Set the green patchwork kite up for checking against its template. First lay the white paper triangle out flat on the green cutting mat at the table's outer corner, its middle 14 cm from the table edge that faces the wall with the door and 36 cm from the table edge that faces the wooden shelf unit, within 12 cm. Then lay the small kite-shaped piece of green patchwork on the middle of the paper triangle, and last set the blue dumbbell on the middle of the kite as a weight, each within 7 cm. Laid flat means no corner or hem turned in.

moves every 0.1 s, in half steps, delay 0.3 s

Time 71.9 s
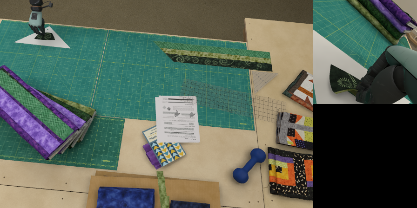C562 R333814539499600490492490401000t513532625i520544623m505547625r489547622l472548610e390738613

R500502491
R496500488
R499500489
R501500488
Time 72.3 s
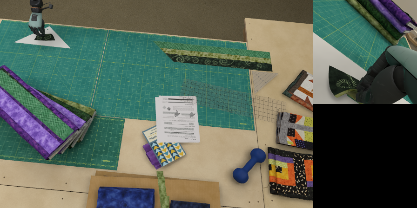C562 R333814537499599490491489401000t513532625i520544623m505547625r489547622l472548610e390738612

R501502488
R499500489
R499500489497500499500
R499500489
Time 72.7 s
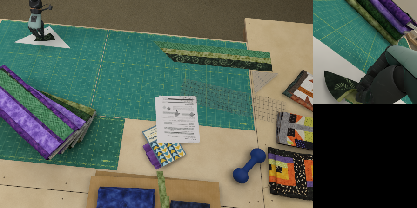C562 R332814534499599490491489401000t513532625i520544623m505547625r489547622l472548610e389737610

R499500489
R500500491
R499500494
hold
